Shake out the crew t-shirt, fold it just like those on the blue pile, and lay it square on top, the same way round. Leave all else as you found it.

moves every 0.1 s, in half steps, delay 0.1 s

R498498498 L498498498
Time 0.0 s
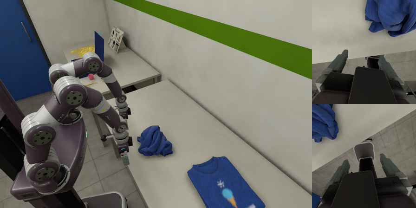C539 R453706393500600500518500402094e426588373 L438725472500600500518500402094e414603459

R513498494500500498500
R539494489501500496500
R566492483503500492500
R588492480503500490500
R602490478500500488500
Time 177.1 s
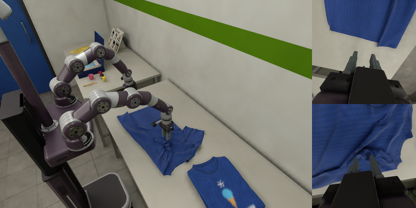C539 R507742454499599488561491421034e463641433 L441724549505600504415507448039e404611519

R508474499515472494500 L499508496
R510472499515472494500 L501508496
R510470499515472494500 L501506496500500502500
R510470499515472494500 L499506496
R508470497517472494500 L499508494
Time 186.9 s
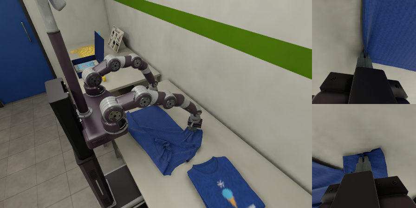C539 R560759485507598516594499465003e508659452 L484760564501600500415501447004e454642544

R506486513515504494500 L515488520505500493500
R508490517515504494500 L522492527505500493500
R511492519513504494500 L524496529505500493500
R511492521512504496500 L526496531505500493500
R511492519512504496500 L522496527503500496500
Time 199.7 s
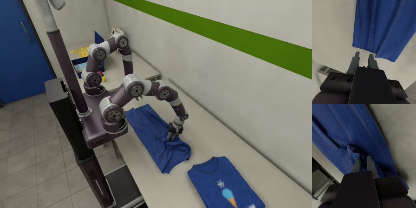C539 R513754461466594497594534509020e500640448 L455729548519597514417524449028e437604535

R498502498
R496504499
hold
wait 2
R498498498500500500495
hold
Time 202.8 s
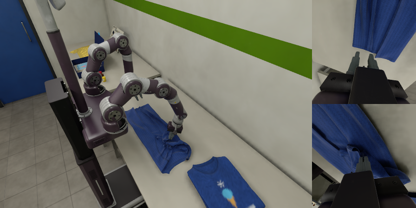C539 R514751461473596497596527496002e499635447 L455729548519597514417524449028e437604535

R509470493489532481500
R509470493490532483500
R507474493492534485500e481474496
R505478493494536489500e485480492
R503482492499536492500e488484489
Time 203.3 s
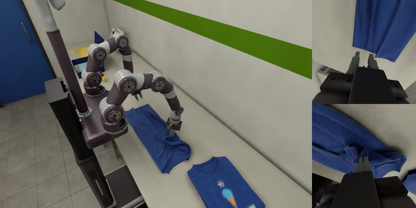C539 R516744459487599495593510465002e494626447 L455729548519597514417524449028e437604535

R503482492499536492500
R503484490499538494500
R504482487501538494500
R504482487501538494500
R504482485501538492500
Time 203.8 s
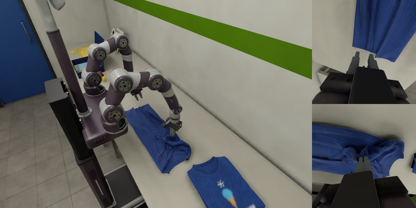C539 R518739457493600498577504436002e491621444 L455729548519597514417524449028e437604535

R506484485501538492500
R504484485501538494500
R502486486499536494500
R502488486499536494500
R502488488501538496500
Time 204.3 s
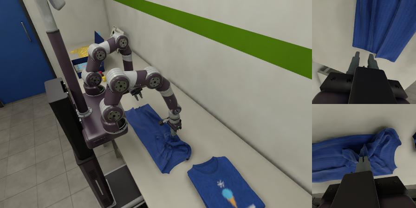C539 R519735453499600500550501414002e489616441 L455729548519597514417524449028e437604535

R498488486502538498500
R498488486502538498500
R496486486502538498500
R494486487502538498500
R492488487502538498500
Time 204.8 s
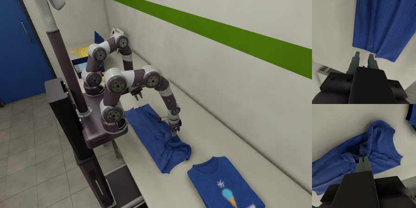C539 R519732450502600501518501402002e488613438 L455729548519597514417524449028e437604535

R490490487502538498500
R490490485502538498500
R492492487500534498500
R495494491500526498500
R495496495500516500500
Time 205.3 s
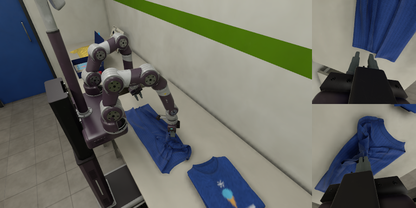C539 R517730447504600501484502401002e486610436 L455729548519597514417524449028e437604535

hold
hold
hold
R498498500502500498500
hold
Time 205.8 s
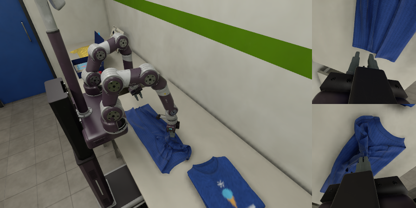C539 R517730446505600501477502403002e485610435 L455729548519597514417524449028e437604535

R491500495
R480502489500502500500
R467508482500504500500
R459512477500506500500
R454518476500506500500
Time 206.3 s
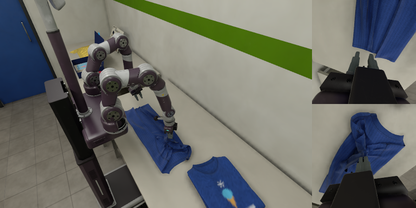C539 R512731444506600502475503403002e484609434 L455729548519597514417524449028e437604535

R454522476500506500500
R455528478500506500500
R457534480e491526493 Le502500500
R459538481500504502500e491534493 Le504500499
R464540485500504500500e506534499
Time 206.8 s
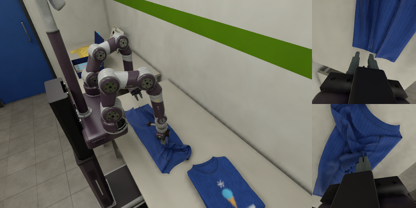C539 R501739438505600501471503404002e482613433 L455729548519597514417524449028e438604535

R468536488500504500500e517530506
R477528491
R487518494
hold
R496500499
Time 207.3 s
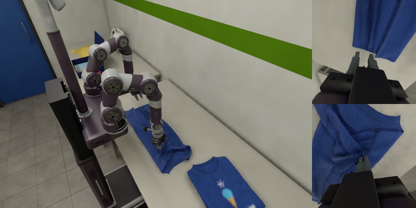C539 R496746436505600501469503405002e485620433 L455729548519597514417524449028e438604535

hold
hold
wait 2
R500498500
R500500502
hold
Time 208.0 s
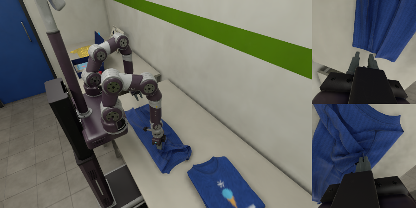C539 R496746436505600501469503405002e485620433 L455729548519597514417524449028e438604535

R498498500
hold
hold
R496500499
R487508496
R479518493e513516506
